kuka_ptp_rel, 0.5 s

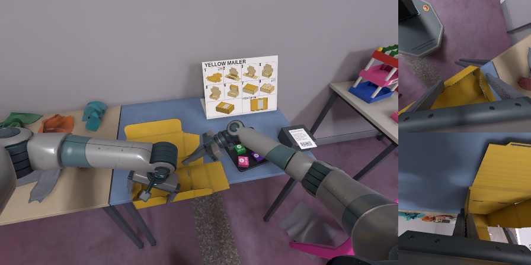R joints 38 30 -51 74 104 -62 105, 616 -60 823, -3 85 -52, -100 1 7, 2. L joints 74 18 -104 114 64 -99 80, 471 90 860, 12 31 -94, 34 88 33, 128. Torso joints 789. Base. Camera 132 -17 1515, 67 -15 -73, -21 -98 0

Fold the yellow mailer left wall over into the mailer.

R: GRIP(0.0)
L: PTP_REL {A1 -0.59, A2 -2.63, A3 0.95, A4 -2.05, A5 0.87, A6 -0.29, A7 0.55}
